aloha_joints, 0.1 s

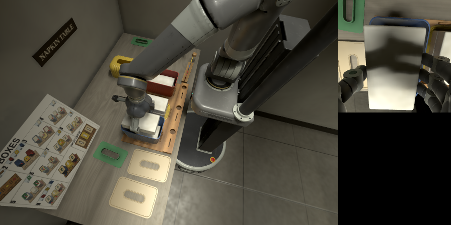R joints -88 21 -52 127 13 49 94, 370 275 196, 1 1 -100, 2 -100 -1, 85, tips 0 -58 176, 30 51 178, 0 51 178, -30 51 178. Torso joints 779. Base. Camera 204 553 836, 7 -48 -88, -96 -26 7
[-1.532, 0.368, -0.907, 2.212, 0.222, 0.855, 1.647, 0.56, 0.000, -0.058, 0.176, 0.030, 0.051, 0.178, 0.000, 0.051, 0.178, -0.030, 0.051, 0.178, 0.779, 0.000, 0.000, 0.000]

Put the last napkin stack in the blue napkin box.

[-1.496, 0.402, -0.874, 2.234, 0.270, 0.818, 1.621, 0.46, 0.000, -0.048, 0.176, 0.030, 0.045, 0.178, 0.000, 0.045, 0.178, -0.030, 0.045, 0.178, 0.779, 0.000, 0.000, 0.000]
